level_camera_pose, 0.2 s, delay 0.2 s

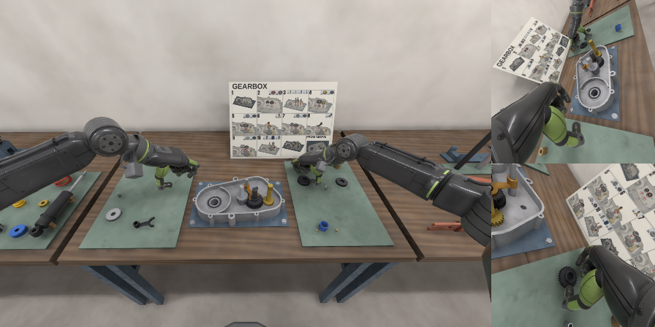R 216 532 487, 2 100 -3, -62 3 78, 30, tips 16 16 107, 16 78 108, 6 44 74, -10 40 66, -22 39 60. L -186 425 373, 0 100 0, -81 0 -58, 28, tips 16 -17 107, 16 -76 107, 6 -44 74, -10 -41 66, -22 -39 60. Base. Head 0 43. Camera 545, 0 68 73, 100 0 0
R554633372502600497438503578030t500500500i500500500m500500500r500500500l500500500 L454606343500600500419500442028t500500500i500500500m500500500r500500500l500500500 B500500500 E500500

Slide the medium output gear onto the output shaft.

R553637371502600497438504578030i500499500 Lt499500500i500501500m500500499 E501500
